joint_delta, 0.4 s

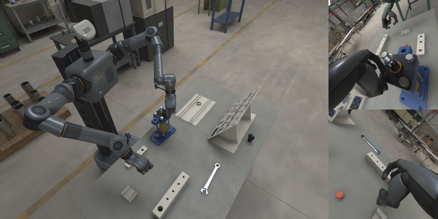R joints 90 94 -118 114 52 -28 64, 581 -376 937, 0 0 -100, 100 0 0, 14, tips 17 26 108, 26 67 109, 6 44 75, -13 41 67. L joints 104 55 -109 108 106 -21 1, 576 3 982, 0 -6 -100, -45 89 -5, 0, tips 17 -36 105, 25 -56 107, 6 -45 64, -14 -43 56. Torso joints 664. Base. Camera 919 -744 1839, -32 64 -70, 92 40 -6

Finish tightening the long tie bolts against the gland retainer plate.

R500501500501500499500501t500499500i500500500m500500499r500500499 L497503501504496501485500t503485494i499514492m500500500r500500500 B500500500
